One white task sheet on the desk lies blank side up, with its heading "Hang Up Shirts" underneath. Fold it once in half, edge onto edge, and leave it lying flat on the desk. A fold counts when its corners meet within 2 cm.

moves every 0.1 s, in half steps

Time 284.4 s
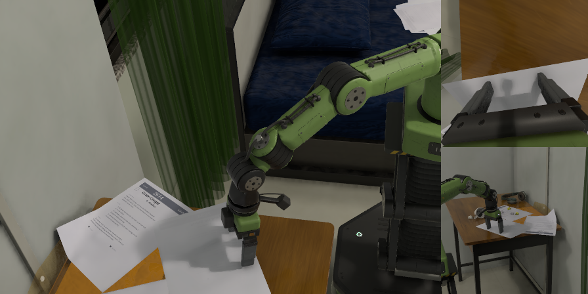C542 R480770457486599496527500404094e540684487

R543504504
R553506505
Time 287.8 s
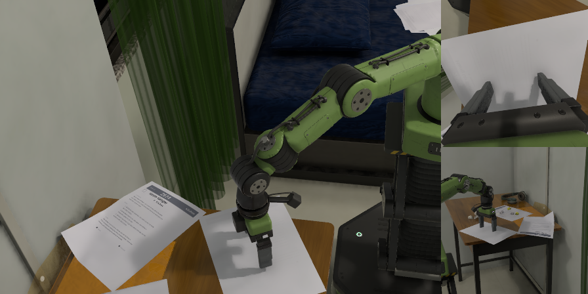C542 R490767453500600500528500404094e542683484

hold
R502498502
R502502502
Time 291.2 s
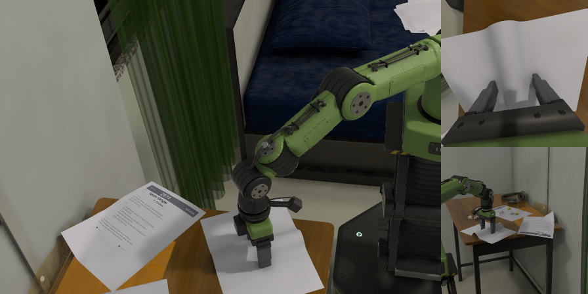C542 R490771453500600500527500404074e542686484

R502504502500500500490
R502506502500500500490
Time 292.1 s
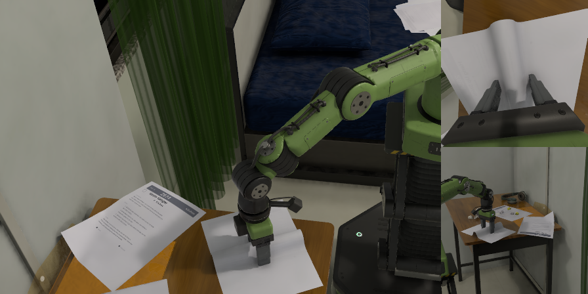C542 R490771453500600500527500404057e542686484

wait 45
R502504502500500500490
hold
hold
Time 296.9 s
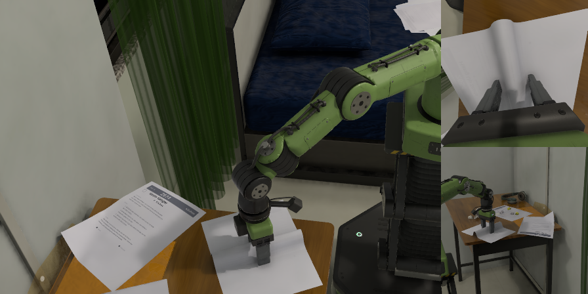C542 R490771453500600500527500404057e542686484

hold
hold
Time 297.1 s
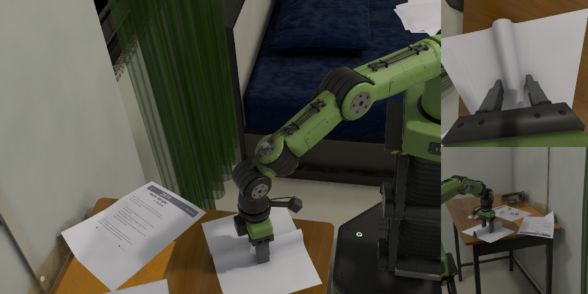C542 R490771453500600500527500404048e542686484

R500504502500500500497
hold
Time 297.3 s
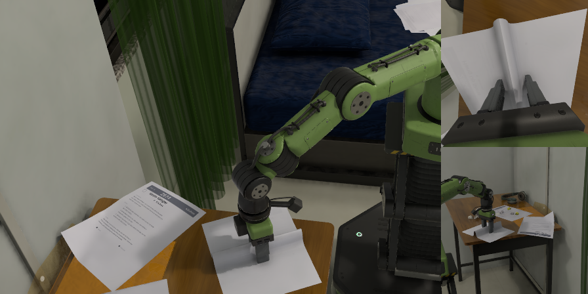C542 R490771453500600500527500404045e542686484

hold
R502504502500500500490
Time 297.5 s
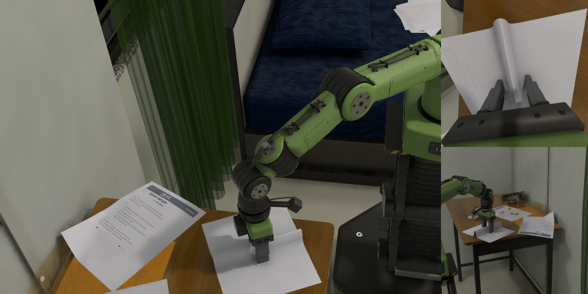C542 R490771453500600500527500404045e542686484

hold
hold
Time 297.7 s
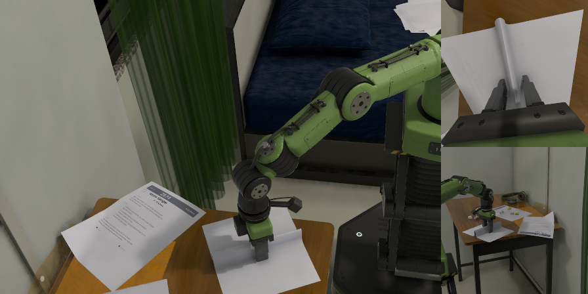C542 R490771453500600500527500404035e542686484

hold
R502504502500500500490
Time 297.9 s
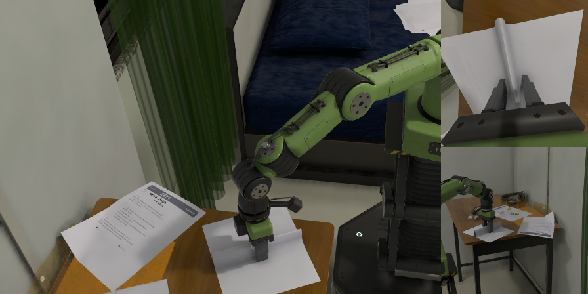C542 R490771453500600500527500404028e542686484

hold
R503506504500500500497
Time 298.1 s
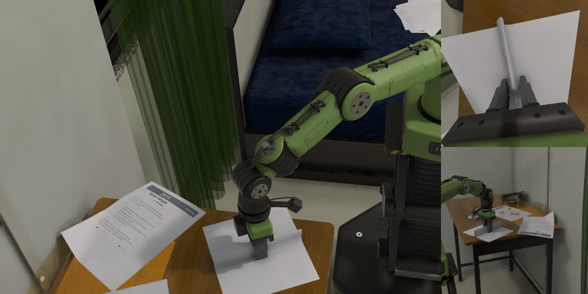C542 R490771453500600500527500404023e542686484

hold
R502504502
hold
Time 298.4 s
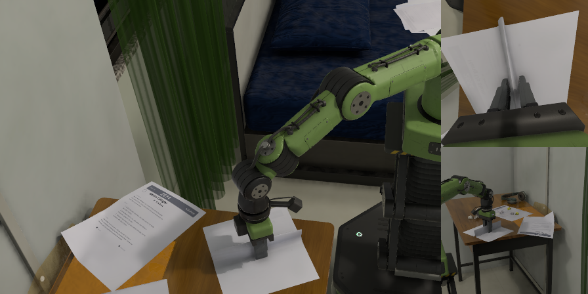C542 R490771453500600500527500404022e542686484

R502504502500500500490
hold
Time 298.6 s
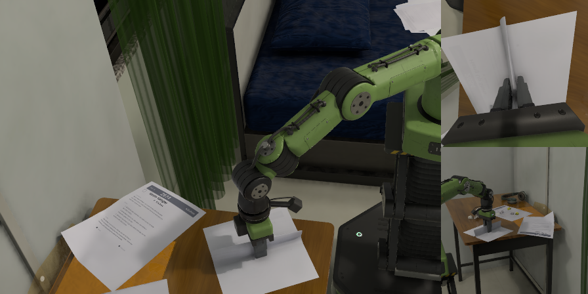C542 R490771453500600500527500404013e542686484

hold
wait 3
R502498502500500500494
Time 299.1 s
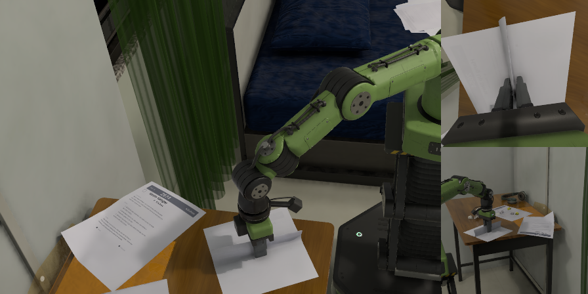C542 R490771453500600500527500404013e542686484

R502496502500500500494
R500492502500500500494
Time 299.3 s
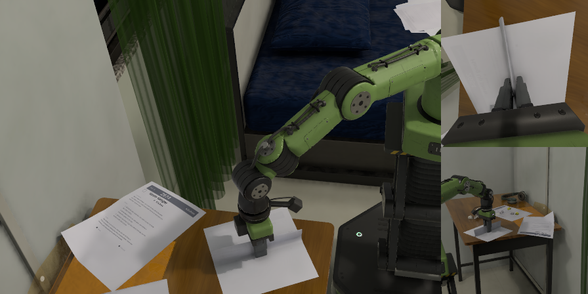C542 R490771453500600500527500404012e542685484

R500486502
R500478502
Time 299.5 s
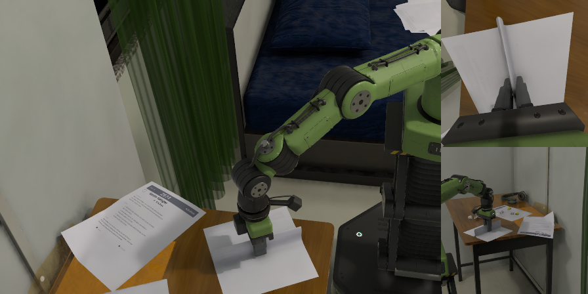C542 R490769453500600500527500404012e542685484

R502468502
R502446502
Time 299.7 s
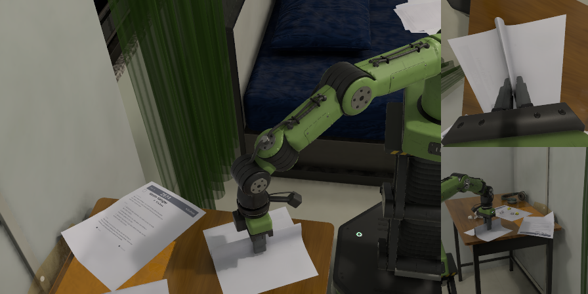C542 R490766453500600500527500404012e542682484

R502424502
R502412502
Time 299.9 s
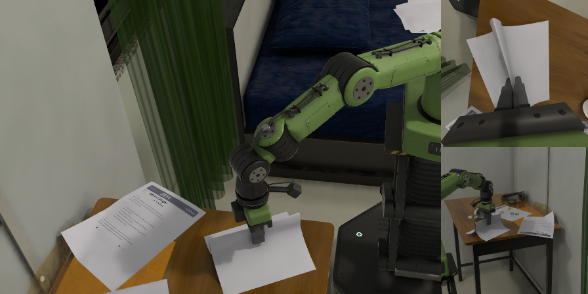C542 R490757453500600500527500404006e543677484

R504410501
R502410502
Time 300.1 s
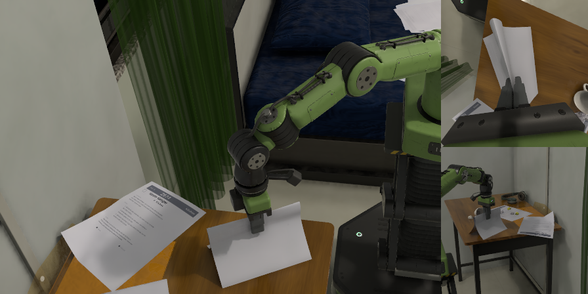C542 R490748453500600500527500404006e544672485

R502418502
R502448502
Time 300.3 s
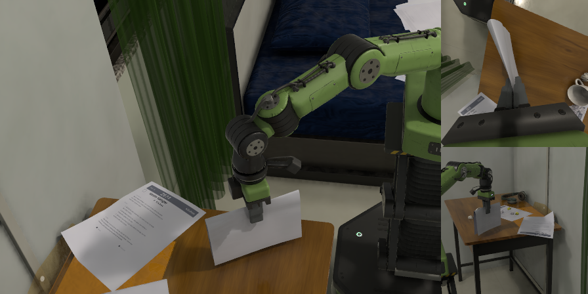C542 R490740453500600500527500404006e545668485

R502480502
hold
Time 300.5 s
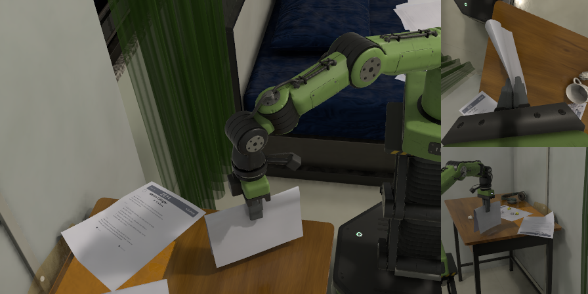C542 R490739453500600500527500404006e545667486

hold
hold
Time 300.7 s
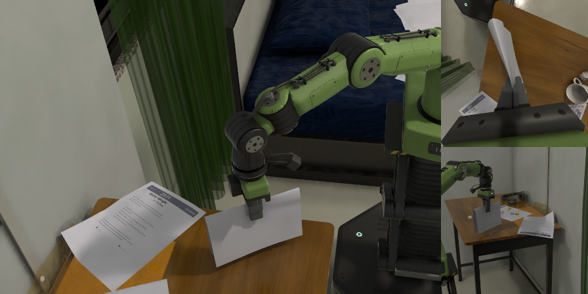C542 R490739453500600500527500404006e545667486

R502496502
R502498500496500499500
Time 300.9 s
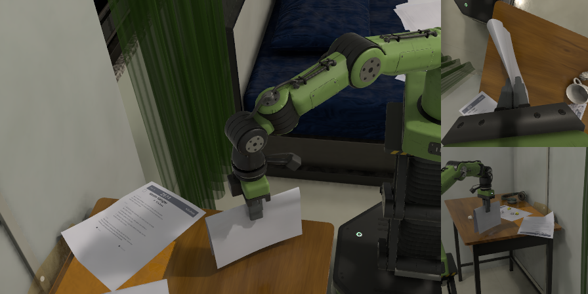C542 R490739453500600500527500404006e545667486

R503500493483502496500
R502502488469504494500
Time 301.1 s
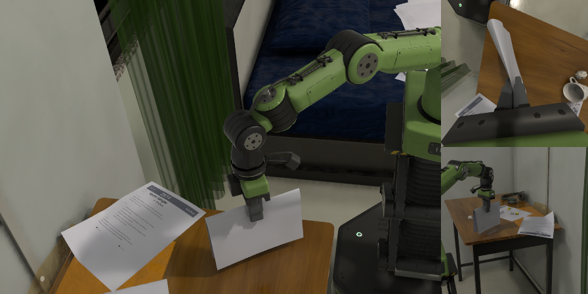C542 R490740452502600492526492404006e544666488

R504500483463504493500
R504500483461504493500
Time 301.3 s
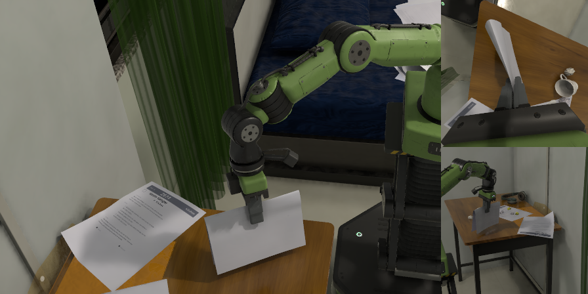C542 R491740450504598479525479405006e542664494

R503500481461506493500
R503498481461506493500
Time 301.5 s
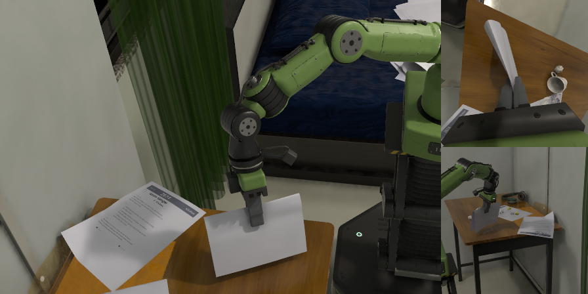C542 R491740448506594466522465409006e540664500

R503498481461504493500
R504498483461504493500
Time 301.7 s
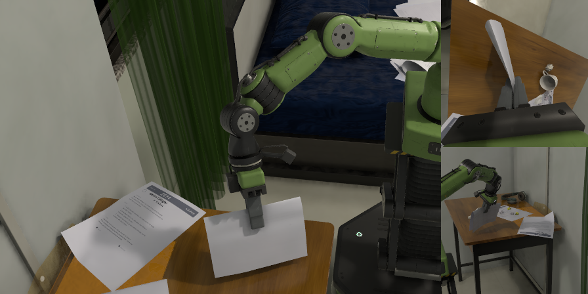C542 R491741446507588453520453414006e538665507

R504498483460506492500
R504498485460506492500
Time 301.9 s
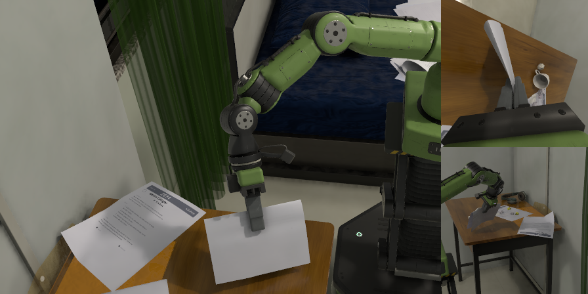C542 R491741445509580441516441421006e535668513

R504496485461504493500
R502496486461504493500
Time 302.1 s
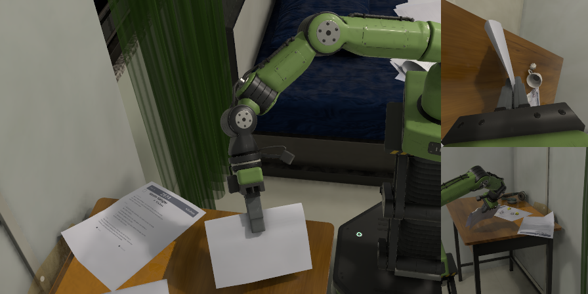C542 R491741443510571431513430430006e533672519

R502496486461506493500
R502498486461506493500
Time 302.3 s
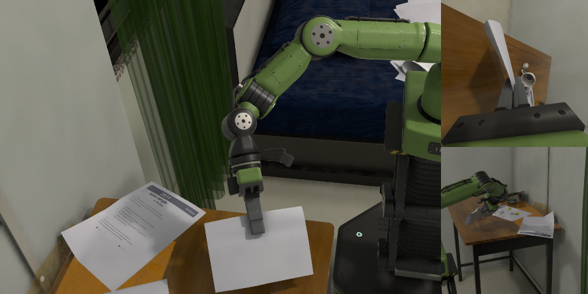C542 R491741441510561421510421440006e532677523

R504502487461504493500
R503510490463504493500
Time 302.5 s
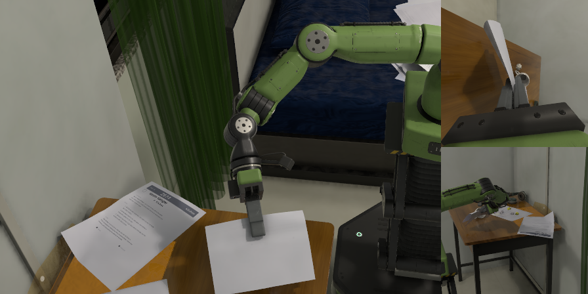C542 R491741440510549413507413452006e531684527

R501530496467504495500
R502550502475504495500
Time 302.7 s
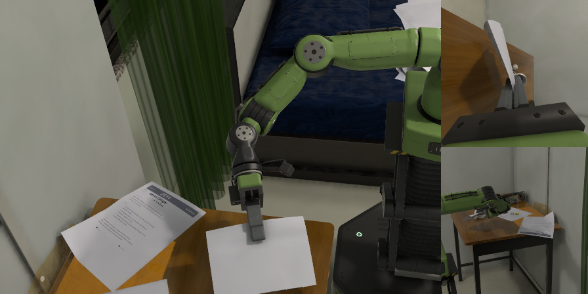C542 R491745440510539408504408461006e530693530

R502562512
R499562522500500500500
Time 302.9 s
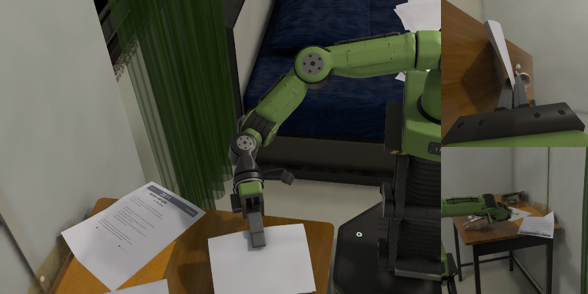C542 R491752441510536407503407464006e530701530

R498556531508500501500
R501546532512500502500
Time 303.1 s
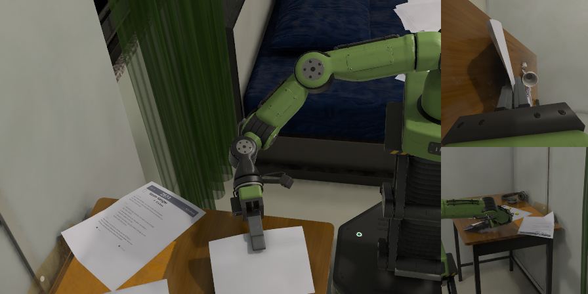C542 R491758444510539409504408461006e531705531

R501526522
hold
